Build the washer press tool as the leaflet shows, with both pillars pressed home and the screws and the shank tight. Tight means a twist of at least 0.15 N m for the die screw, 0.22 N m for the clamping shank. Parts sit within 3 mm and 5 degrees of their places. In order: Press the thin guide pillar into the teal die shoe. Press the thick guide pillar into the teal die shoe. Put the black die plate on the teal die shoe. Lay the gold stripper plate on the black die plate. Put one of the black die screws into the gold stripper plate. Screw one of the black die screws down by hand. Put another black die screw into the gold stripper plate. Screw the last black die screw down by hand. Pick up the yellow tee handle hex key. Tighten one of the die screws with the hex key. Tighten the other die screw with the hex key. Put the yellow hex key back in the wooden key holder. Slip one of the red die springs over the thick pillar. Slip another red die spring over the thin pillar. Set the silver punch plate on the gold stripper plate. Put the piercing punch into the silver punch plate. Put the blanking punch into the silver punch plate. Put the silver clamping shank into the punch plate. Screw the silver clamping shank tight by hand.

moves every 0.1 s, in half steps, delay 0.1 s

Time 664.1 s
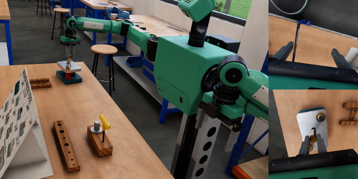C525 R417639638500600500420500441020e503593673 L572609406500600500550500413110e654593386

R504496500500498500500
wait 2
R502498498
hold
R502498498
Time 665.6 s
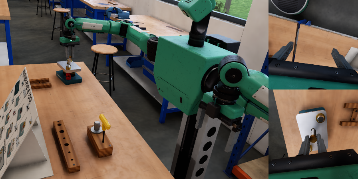C525 R417641637502600502420503440020e501594673 L572609406500600500550500413110e654593386

hold
hold
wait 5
R504500502
R506506504
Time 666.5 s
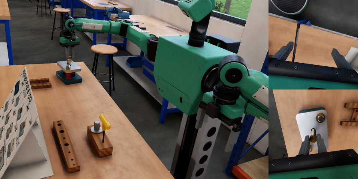C525 R417641637502600502420503440020e502594673 L572609406500600500550500413110e654593386

R506514502
R506520500
R506526502
R504530502
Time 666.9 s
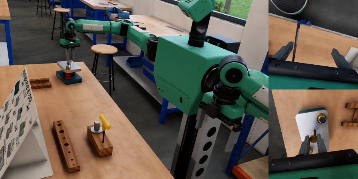C525 R417646638501600501420502440020e503593673 L572609406500600500550500413110e654593386

R504534502
R504532502
R502524504
R502518504
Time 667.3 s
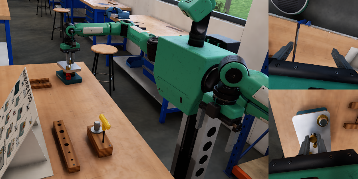C525 R417652637502600501420502440020e502593673 L572609406500600500550500413110e654593386

R502510504
hold
hold
R502498504502502500514
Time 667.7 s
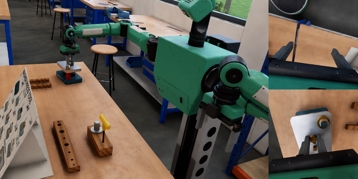C525 R417654637502600501420502440020e502593673 L572609406500600500550500413110e654593386

R502498504502502500513
hold
hold
hold
